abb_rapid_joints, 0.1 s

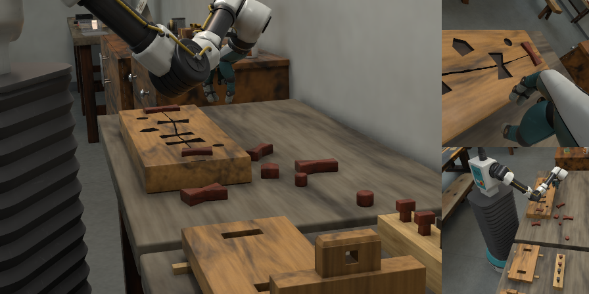R joints 28 32 88 64 -96 -55, 503 -334 128, 0 0 -100, 46 89 0, 37, tips 15 21 124, 24 73 125, 6 73 125, -10 40 66, -21 39 59. Torso joints 375. Base. Camera -1167 -887 443, 92 31 -24, 31 -95 -5
MoveAbsJ [28.2,31.9,87.9,64.3,-95.9,-55.0], vmax, fine, tool0;
g_MoveTo 37.2;
Set_thumb [15.4,20.9,124.4];
Set_index [24.0,73.3,125.5];
Set_middle [6.0,73.0,125.4];
Set_ring [-10.0,40.3,66.0];
Set_little [-21.4,39.3,59.5];
Set_torso [375.1];
Set_base [0.0,0.0,0.0];

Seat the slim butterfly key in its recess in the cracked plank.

MoveAbsJ [25.5,40.6,85.9,74.5,-96.5,-63.0], vmax, fine, tool0;
g_MoveTo 37.5;
Set_thumb [15.3,21.1,124.4];
Set_index [24.0,73.9,125.5];
Set_ring [-10.1,40.5,66.0];
Set_little [-21.4,39.6,59.0];
Set_base [0.0,0.1,0.0];
